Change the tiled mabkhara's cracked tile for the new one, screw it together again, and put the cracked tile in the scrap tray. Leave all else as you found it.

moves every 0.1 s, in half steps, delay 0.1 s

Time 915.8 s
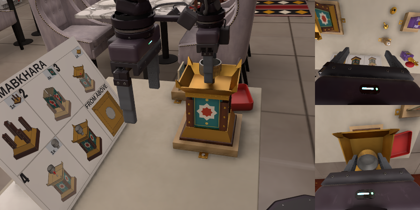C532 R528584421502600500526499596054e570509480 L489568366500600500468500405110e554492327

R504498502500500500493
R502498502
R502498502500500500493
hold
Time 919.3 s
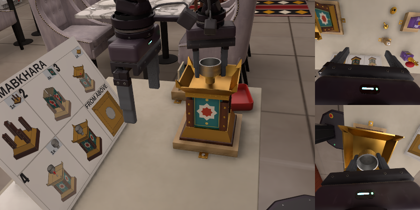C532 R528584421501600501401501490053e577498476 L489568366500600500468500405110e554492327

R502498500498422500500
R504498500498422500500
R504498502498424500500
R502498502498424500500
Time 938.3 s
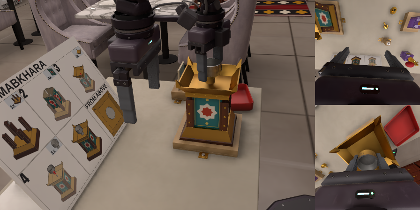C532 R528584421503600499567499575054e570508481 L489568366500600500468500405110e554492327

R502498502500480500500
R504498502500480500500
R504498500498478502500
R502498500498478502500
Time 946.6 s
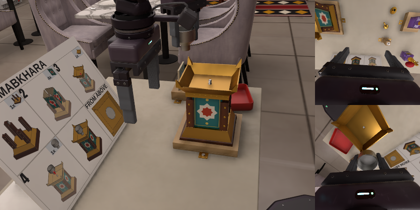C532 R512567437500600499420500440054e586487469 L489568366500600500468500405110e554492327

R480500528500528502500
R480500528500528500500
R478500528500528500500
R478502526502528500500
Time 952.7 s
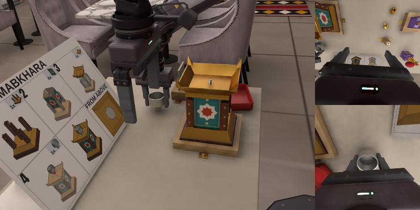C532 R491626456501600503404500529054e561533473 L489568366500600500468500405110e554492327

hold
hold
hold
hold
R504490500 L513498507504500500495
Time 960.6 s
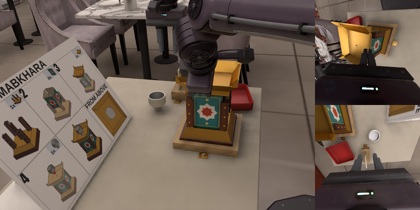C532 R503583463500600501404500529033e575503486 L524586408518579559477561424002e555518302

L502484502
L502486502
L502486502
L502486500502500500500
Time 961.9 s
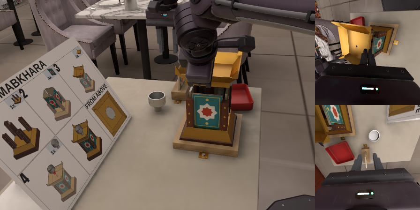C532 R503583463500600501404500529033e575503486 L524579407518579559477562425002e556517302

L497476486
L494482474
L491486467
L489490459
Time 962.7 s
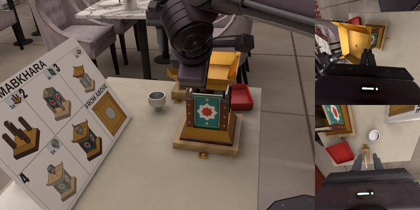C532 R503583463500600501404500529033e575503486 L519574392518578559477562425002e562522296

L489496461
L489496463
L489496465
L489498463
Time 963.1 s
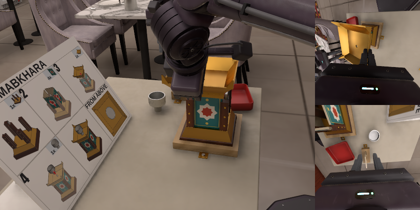C532 R503583463500600501404500529033e575503486 L516574384518578559477562425002e564524294

L491496461
L491496461
L489496463
L489498463e506490502
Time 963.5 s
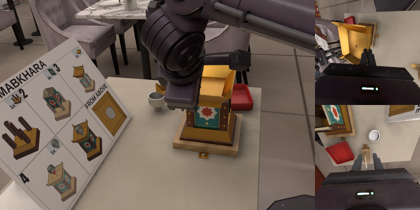C532 R503583463500600501404499529033e575503486 L513574374518578559477562425002e566526293

L491498463
L491496463e508478503
L489496463
L489496463e507468508
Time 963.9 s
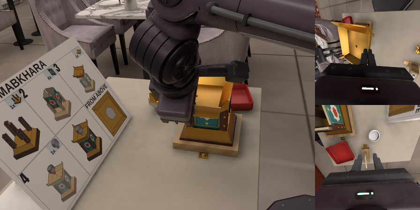C532 R503583463500600501404499529033e575503486 L510573366518578559477562425002e568523293

L489498463e507464510
L491496465e507464510
L494496470
L494496478e501474512
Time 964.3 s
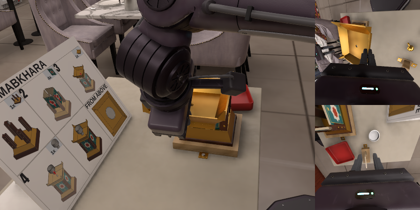C532 R503583463500600501404499529033e575503486 L507573358518578559477562425002e570516294

L497498486
hold
hold
hold
L504496500
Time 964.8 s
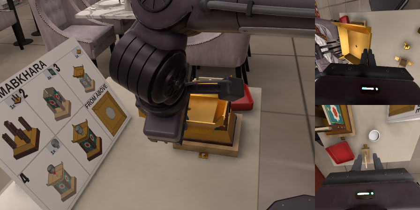C532 R503583463500600501404500529033e575503486 L506574356518579559477562425002e570514295

R504498500
R512496493
R523494484500500500503
R532490478e512484505
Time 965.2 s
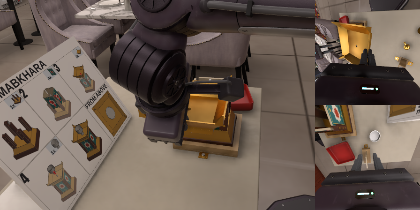C532 R504582462500600501404500529033e576503486 L506573356518579559477562425002e570514295

R538488471
R540490467e514482501
R539492465498500500493e516480497 L504498502
R539492465
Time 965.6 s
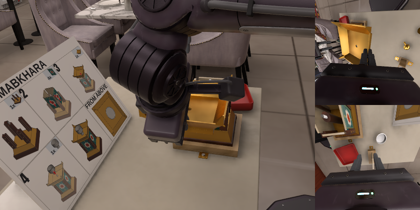C532 R512581455500600501404499529036e579499488 L506573356518579559477562425002e570514295

R539494465500500500492
R536494465
R536494465
R536496465
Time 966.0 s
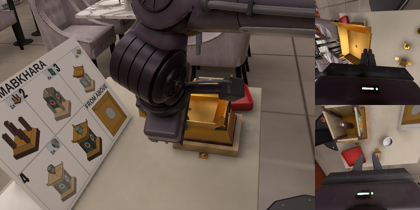C532 R519579447499600501404499529028e582496489 L506573356518579559477562425002e570514295

R535498463
R535500459e499494486
R535500455500500500496e504486478
R534500451
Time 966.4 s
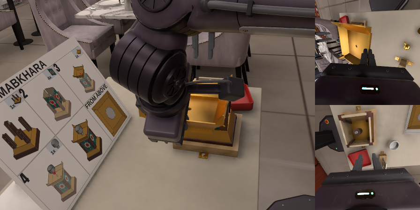C532 R527579437499600501404499529028e584494487 L506574356518579559477562425002e570514295

R534502451498500500495
R533504453
R531506456
R529506460
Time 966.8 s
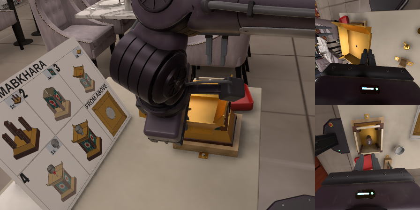C532 R534580426499600500404499529023e582494484 L506573356518579559477562425002e570514295

R526506466
R520510474
R517516481
R511526487
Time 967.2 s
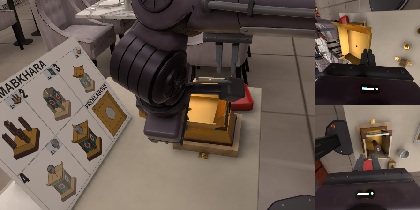C532 R538582420499600500404499529023e581495482 L506573356518579559477562425002e570514295

R507534491e485512487
R506532496
R506522498
R504512502500500500500
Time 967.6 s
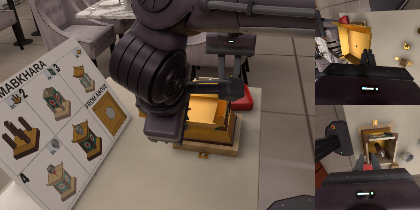C532 R539590418499600500404499529023e578497480 L506574356518579559477562425002e570514295

hold
hold
hold
R502502500500500500503
R502508500500500500497
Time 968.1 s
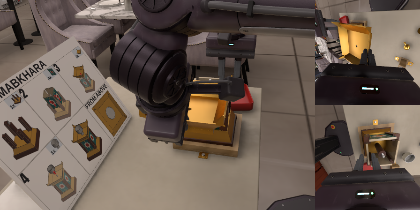C532 R539590418500600500404500529023e578498480 L506573356518579559477562425002e570514295

R502514502
R504516502500500500495
R504516502
R502518502
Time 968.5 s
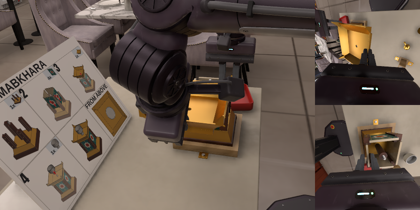C532 R539594418500600500404500529018e577499480 L506574356518579559477562425002e570514295

R502516502
R502512502
R502510502
R502506502500500500503
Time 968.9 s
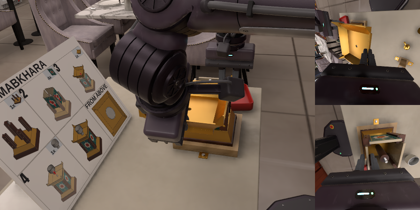C532 R539597418500600500404500529018e575501480 L506574356518579559477562425002e570514295

R504502502
hold
R502498500500500502479
R502498500
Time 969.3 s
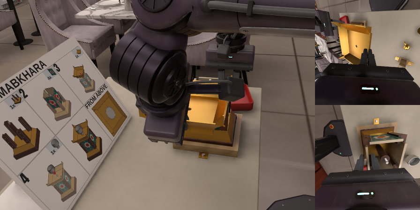C532 R539598418500600500404500529021e575501480 L506573356518579559477562425002e570514295

hold
hold
hold
hold
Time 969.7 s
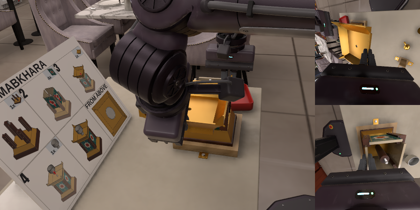C532 R539598418499600501404499529006e575501480 L506574356518579559477562425002e570514295

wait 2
R504496502
R504492502
R504488500
R504486500
R504486502
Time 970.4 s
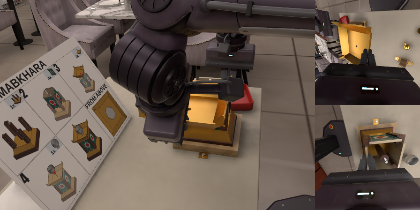C532 R539596418499600500404499528005e575500480 L506574356518579559477562425002e570514295

R504484502
R504484500
R504486500
R504486502
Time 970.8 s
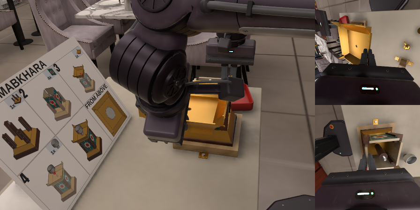C532 R539594418499600501404499528005e576499480 L506573356518579559477562425002e570514295

R504486502
R504486500
R504486500
R504486502
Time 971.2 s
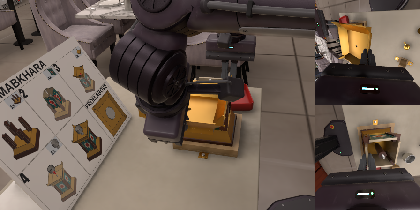C532 R539591418499600500404499528005e577498480 L506574356518579559477562425002e570514295

R504488502
R504488502
R504486502
R504486502
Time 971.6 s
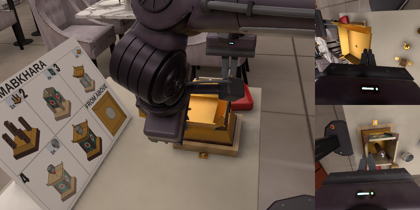C532 R539589418499600500404499529005e578497480 L506574356518579559477562425002e570514295

R504486502
R504486502
R504486500
R504486500
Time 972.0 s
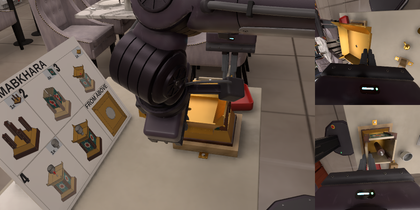C532 R539586418499600500404499529005e579496480 L506574356518579559477562425002e570514295

R504486502
R504486502
R504488502
R504488502
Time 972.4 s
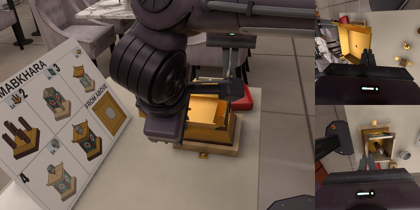C532 R539583418499600500404499528005e580495480 L506574356518579559477562425002e570514295

R504486500
R504486500
R504486500
R504486502
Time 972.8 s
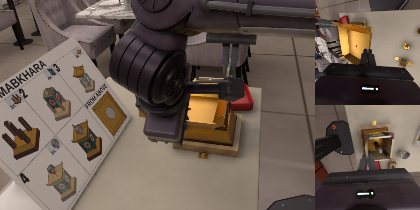C532 R539581418499600501404499529005e581494480 L506574356518579559477562425002e570514295

R504488502
R504488502
R502486500
R502486500
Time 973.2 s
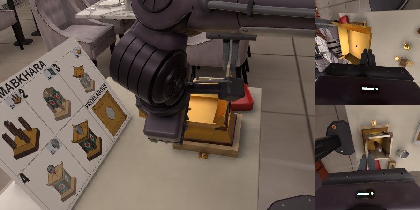C532 R539579418499600500404499529005e582493480 L506574356518579559477562425002e570514295

R504486502
R504486502
R502488502
R502488502
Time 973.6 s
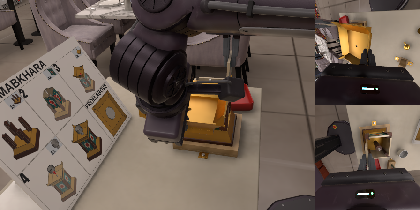C532 R539576418499600500404499529005e583492479 L506574356518579559477562425002e570514295

R502488502
R502486502
R504488502
hold
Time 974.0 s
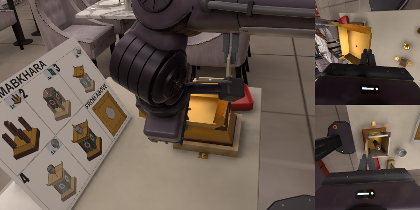C532 R539574418499600500404499529005e584491479 L506574356518579559477562425002e570514295

hold
hold
R506490502
R510478505e512488499
R517476519498506498500e525482508
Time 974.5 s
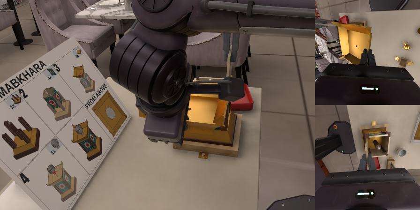C532 R539572418499600500404499529005e584490479 L506574356518579559477562425002e570514295

R522482532498510496500e529482518
R519490543497514492500
R514494549495516488500
R512500551495518486500
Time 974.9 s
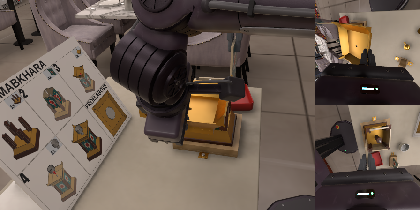C532 R543569425504600498407504537005e590488486 L507573356518579559477562425002e570514295

R512500551495518486500
R514500549493520486500e516504533
R512498547491520487500e522498528
R510498549491520487500
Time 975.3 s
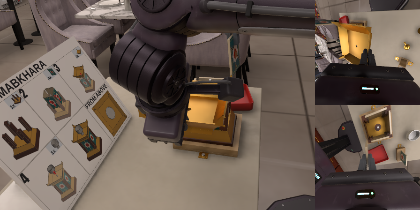C532 R545569436514599492414516549005e594489495 L506574356518579559477562425002e570514295

R508500548491522487500
R505504544489524485500
R503506538489526485500
R503510534489524487500
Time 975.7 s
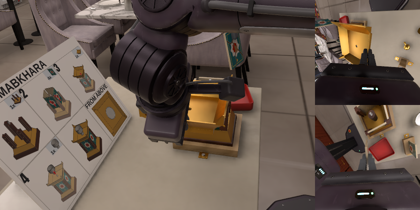C532 R546569445521596483425528560005e596492501 L506574356518579559477562425002e570514295

R504514532489524489500
R504518530487524489500
R502522532487524491500
R502524530487524491500
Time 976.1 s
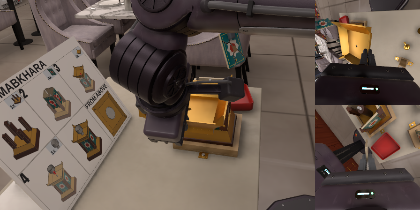C532 R546573452526592470441540570005e597498510 L506573356518579559477562425002e570514295

R504524528485524491500
R504526526485526491500
R504530526485526493500
R504532526485524493500
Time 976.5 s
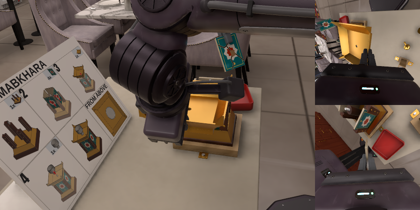C532 R546579458525586455458552575005e600507520 L506573356518579559477562425002e570514295

R504532522483524493500
R505534520484524495500
R507538518484524497500
R509542515484524497500
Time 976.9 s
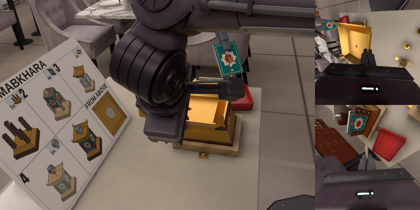C532 R546587464519577439477563574005e609521531 L506574356518578559477562425002e570514295

R509542513484524497500
R507544512484522497500
R509544509486520497500
R509546507486518499500
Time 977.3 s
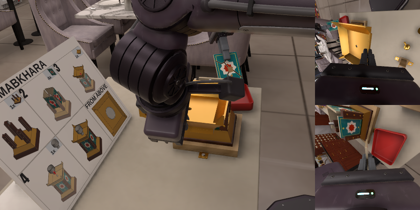C532 R547598466509569428491573568005e617532536 L506573356518579559477562425002e570514295

R508546505488518501500
R508546505488516501500
R508544505488514501500
R506540502490512501500
